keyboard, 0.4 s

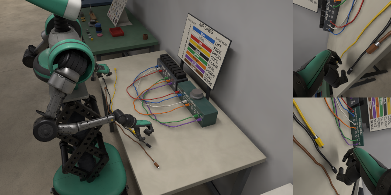R 2 940 869, 39 85 -34, 65 1 76, 11, tips 18 29 106, 18 65 107, 6 44 74, -10 41 66, -21 39 59. L -312 942 1483, -14 84 52, -96 2 -29, 11, tips 18 -29 106, 18 -65 108, 7 -43 74, -10 -40 66, -21 -39 59. Base. Camera 982, 0 61 79, 100 0 0

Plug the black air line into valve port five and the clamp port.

R> a6 f2 s16 i1 e2 j1 L> a12 f2 s1 k2 q3 l1
